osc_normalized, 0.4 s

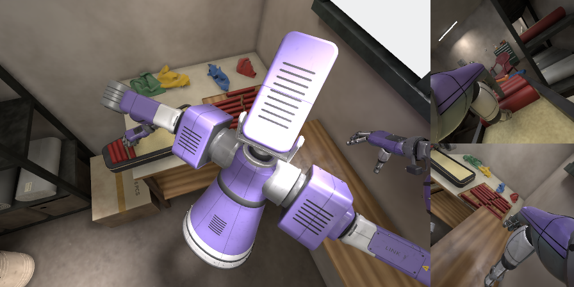R 331 -270 372, 0 0 -100, 47 88 0, 96, tips 15 -12 123, 21 106 124, 4 106 125, -13 107 122. L -50 595 82, -41 20 -89, 80 -39 -45, 17, tips 15 -24 125, 15 -69 125, 7 -44 65, -10 -42 58. Base. Camera -229 -63 1006, 41 30 -86, 60 -80 0

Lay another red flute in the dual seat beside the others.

[0.000, 0.000, 0.000, 0.000, 0.000, 0.000, -1.00, 0.000, 0.000, 0.000, 0.000, 0.000, 0.000, 0.000, 0.000, 0.000, 0.000, 0.000, 0.000, -0.016, 0.010, -0.001, 0.000, 0.000, 0.000, 0.64, 0.000, 0.000, 0.000, 0.000, 0.000, 0.000, 0.000, 0.000, 0.031, 0.000, 0.007, 0.028, 0.000, 0.000, 0.000]
